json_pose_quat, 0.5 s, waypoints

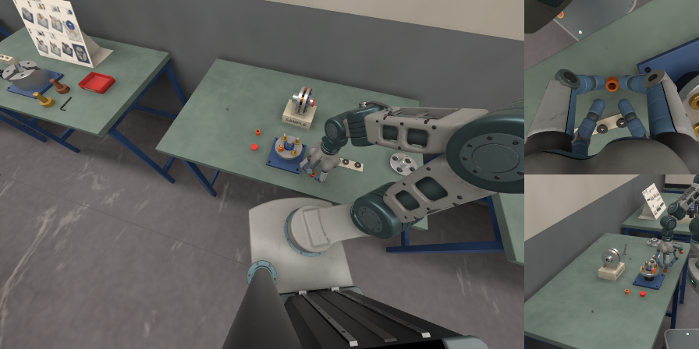R 291 -83 53, 0 0 -100, 100 -5 0, 37, tips 0 -28 157, 28 0 158, 0 28 157, -28 0 158. Base. Camera 0 158 685, 42 -4 -91, -9 -100 0
{"arm": {"position": [0.291, -0.083, 0.053], "rotation": [0.001, -0.724, -0.690, 0.000], "gripper": 0.037, "thumb": [0.000, -0.028, 0.157], "index": [0.028, 0.000, 0.158], "middle": [0.000, 0.028, 0.157], "ring": [-0.028, 0.000, 0.158]}, "base": [0.000, 0.000, 0.000]}

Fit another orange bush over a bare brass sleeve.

{"arm": {"position": [0.292, -0.084, 0.038], "rotation": [0.001, -0.724, -0.689, -0.001], "gripper": 0.030, "thumb": [0.000, -0.024, 0.157], "index": [0.025, 0.000, 0.158], "middle": [0.000, 0.025, 0.157], "ring": [-0.024, 0.000, 0.158]}}
